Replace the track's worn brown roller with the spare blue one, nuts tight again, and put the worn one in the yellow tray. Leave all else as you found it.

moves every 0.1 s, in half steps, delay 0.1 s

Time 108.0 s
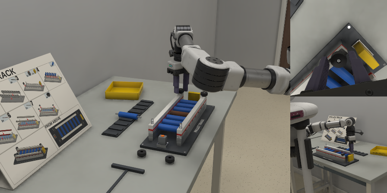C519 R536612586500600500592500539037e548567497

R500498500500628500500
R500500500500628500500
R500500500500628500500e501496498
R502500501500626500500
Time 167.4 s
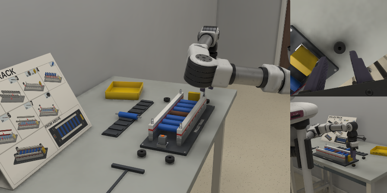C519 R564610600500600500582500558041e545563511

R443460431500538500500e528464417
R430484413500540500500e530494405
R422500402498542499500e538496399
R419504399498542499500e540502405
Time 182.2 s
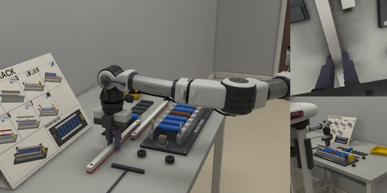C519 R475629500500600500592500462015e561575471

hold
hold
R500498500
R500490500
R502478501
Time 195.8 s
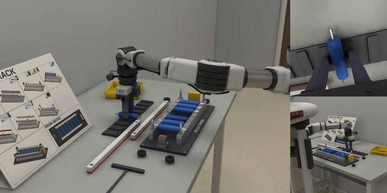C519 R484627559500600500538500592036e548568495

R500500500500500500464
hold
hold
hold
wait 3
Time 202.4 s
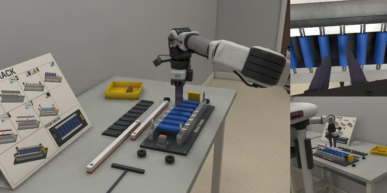C519 R527605541500600500512500599029e575551464

R410486443500434500500
R401496434500434500500
R397496431500434500500
R398496427500434500500
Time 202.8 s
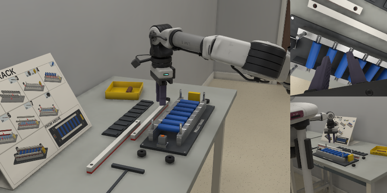C519 R508603529501600500466500594029e574549466

R396498426498434501500
R397502431498434501500
R403510439499436502500
R420530452499442502500
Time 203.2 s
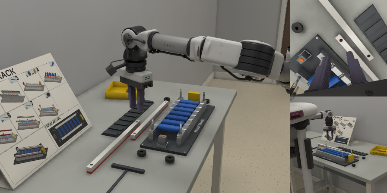C519 R488603515501600501428500569029e567550472

R441548466499450502500
R466564480499458502500
R482568489499468502500
R492554493498478499500
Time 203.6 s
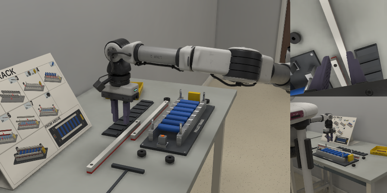C519 R480614509500600501410500544029e563556474

R494536498500486500500
hold
hold
hold
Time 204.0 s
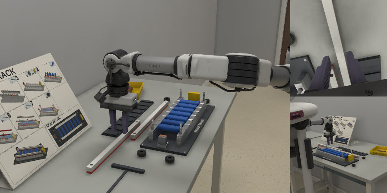C519 R479619509500600501408500538029e562558474

hold
R499512502
R499526504
R499542504
R499546502
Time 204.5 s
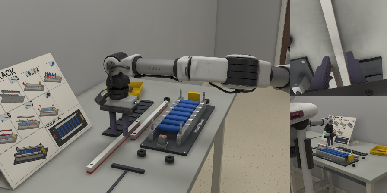C519 R479623509500600501408500538029e562560474

R500538500
R500524500
R500510500
hold
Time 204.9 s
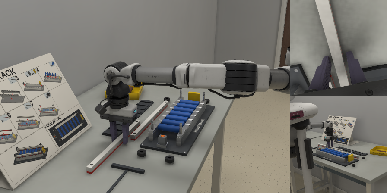C519 R479629509500600501408500538029e562563473

hold
R500500500500500500471
hold
hold
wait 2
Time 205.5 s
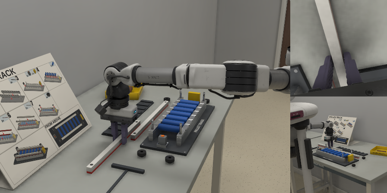C519 R479629509500600501408500538016e562563473

hold
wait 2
R500486500
R500472500
R500458500
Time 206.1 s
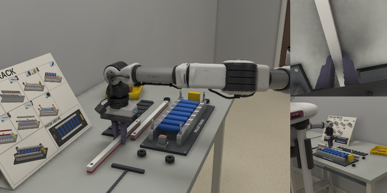C519 R479626509500600501408500538015e562561473

R500454500
R501452502
R505448504
R510430509
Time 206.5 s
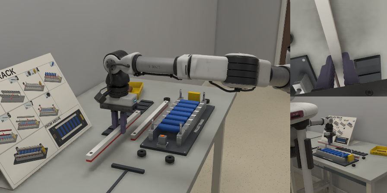C519 R479617510500600501408500538015e563557474

R523412515
R548420529e528456489
R578446539e536478469
R601474552e542494456
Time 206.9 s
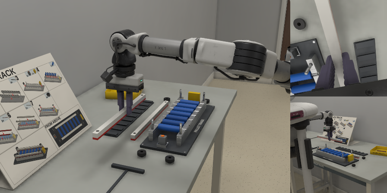C519 R488602515500600500408500538015e568549472

R616490561e544492457
R625498565e537506459
R627500564e531514463
R626502562e529506473
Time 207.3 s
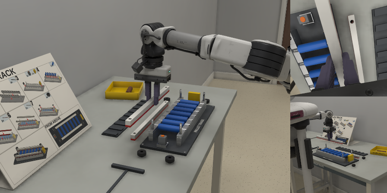C519 R512601527499600500408499538015e576550463

R625502565e525488484
R622504567e513496491
R613510562e498518493
R588520548e488526499
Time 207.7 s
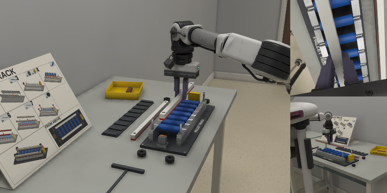C519 R536602540500600500408500538015e579550461

R561528534
R534526520
R514518510
R503508503
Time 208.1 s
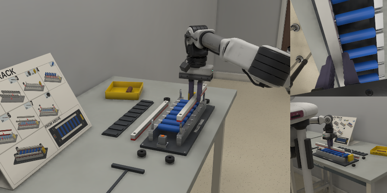C519 R545607545500600501408500538015e578552461

hold
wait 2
R500500500
R500502500
R500506500
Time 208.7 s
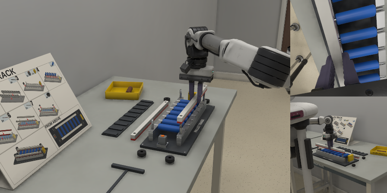C519 R545607545500600501408500538015e578552461

R500508500
R502510501
R502510501
R500510500
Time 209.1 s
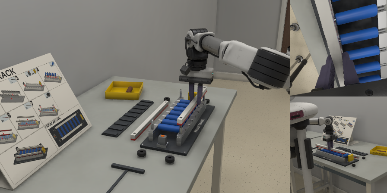C519 R545609545500600501408500538015e577553460

hold
hold
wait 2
R500504500
R500508500
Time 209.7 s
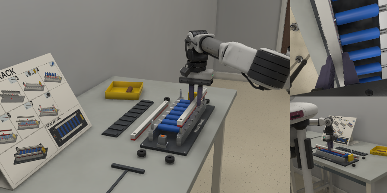C519 R545610545500600501408500538015e577553460

R500512500
R500510500
R500508500
hold
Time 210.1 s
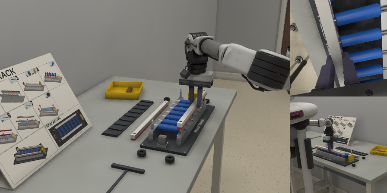C519 R545612545500600501408500538015e577554460

R502502499
hold
R502500501
hold
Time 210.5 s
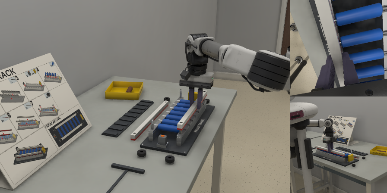C519 R545613545500600501408500538015e577554460

hold
R499498502
hold
R498500501
hold
R498500499
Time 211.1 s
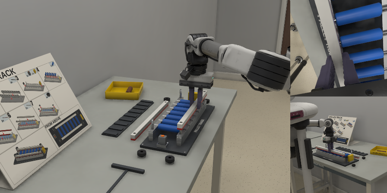C519 R545613545500600501408500538015e577554460

R501500498
hold
R502504499
R502508501
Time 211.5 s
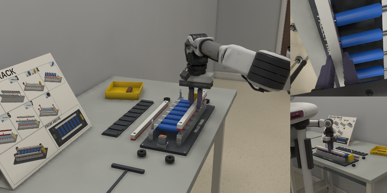C519 R545613545500600501408500538015e577554460

R501510502
R499510502
R499510502
R500512500
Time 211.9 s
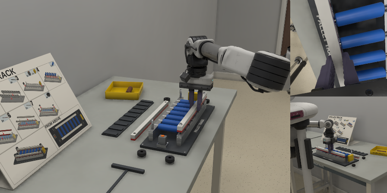C519 R545615545500600500408500538015e577555460

R502512501
R502512501
R502508501
hold
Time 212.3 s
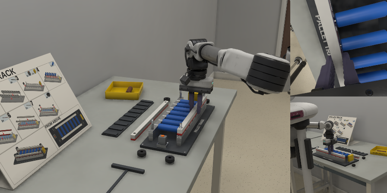C519 R545617545500600501408500538015e576556460

hold
R500500500
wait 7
R500500500500500500515
hold
hold
hold
hold
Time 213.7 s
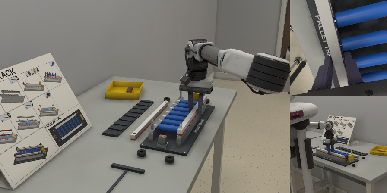C519 R545617545500600501408500538030e576556460

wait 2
R500494500
R500486500
R500476500
R498470499
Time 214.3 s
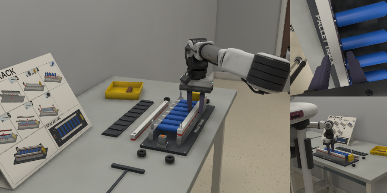C519 R545616545500600501408500538030e577555460

R496464501
R491464504
R476462512
R454458522
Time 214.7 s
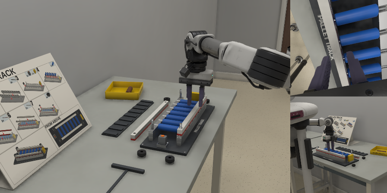C519 R544609545500600501408500538030e577552462

R426464533
R405480541
R393494544e437508565
R392502543e439514568
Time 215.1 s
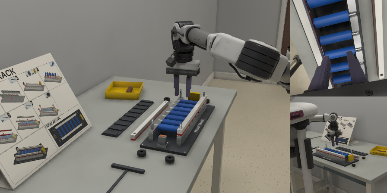C519 R528603552501600501408501538030e566550473

R406518537e447520560
R427536531
R453556520
R472570511
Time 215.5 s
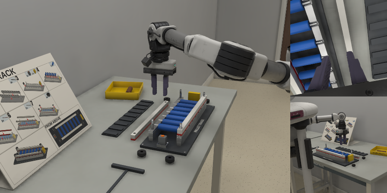C519 R511607559501600500408501538030e557555483

R484564504
R493546504
R497524503
hold
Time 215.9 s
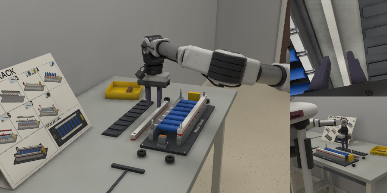C519 R508618560501600500408500538030e556559484

hold
hold
R501512498
R499526498
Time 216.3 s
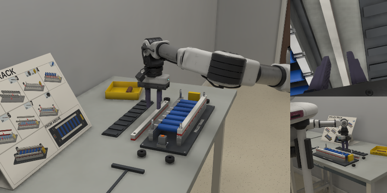C519 R508619560500600501408500538030e556559484

R501542498
R502548499
R502540499
R499524498
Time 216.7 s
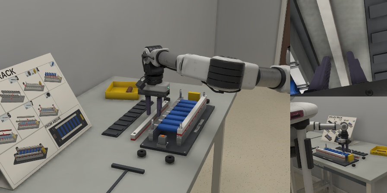C519 R508628560500600500408500538030e555563483

hold
R500502500
hold
R500500500500500500470
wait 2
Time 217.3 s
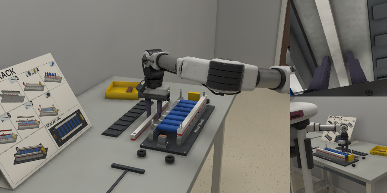C519 R508629560500600501408500538030e555564483

hold
hold
hold
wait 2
R500486500
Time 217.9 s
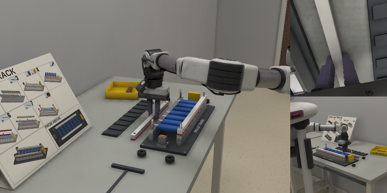C519 R508629560501600500408500538015e555564483

R500472500
R501458498
R501454498
R500454500
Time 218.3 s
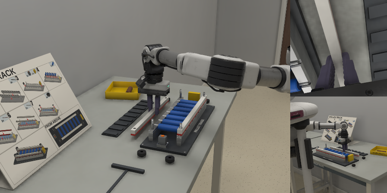C519 R508622560500600501408500538015e556560483

R504452499
R511432497
R521414492e517464492
R542424485
